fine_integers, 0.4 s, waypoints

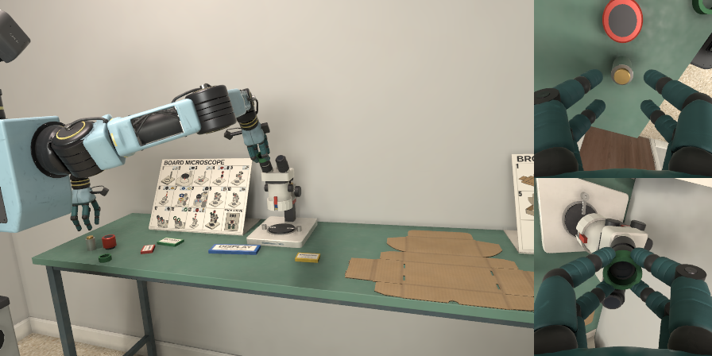R 631 -414 1085, 59 -1 -81, 78 26 57, 14, tips 19 -15 130, 19 15 130, -19 14 130, -19 -16 130. L 449 199 877, 0 0 -100, -94 -35 0, 39, tips 18 28 131, 19 -28 131, -19 -28 131, -19 28 131. Base. Camera -526 -865 1262, 92 35 -20, 34 -94 -7
63106,-41375,108469,15769,20524,5002,1374,1944,-1476,12979,1857,1519,12980,-1857,1443,13000,-1857,-1582,13008,44913,19911,87666,25817,-17897,34,3940,1843,2795,13117,1857,-2765,13078,-1857,-2756,13122,-1857,2799,13131,0,0,0

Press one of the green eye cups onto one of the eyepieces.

63362,-41424,108082,15777,20530,4995,0,1700,61,12346,2157,-1382,11379,-1457,-1160,11697,-1557,1415,11305,44929,19914,87655,25807,-17888,43,4033,1843,2817,13120,1857,-2865,13118,-1857,-2780,13128,-1857,2783,13144,-18,11,-1
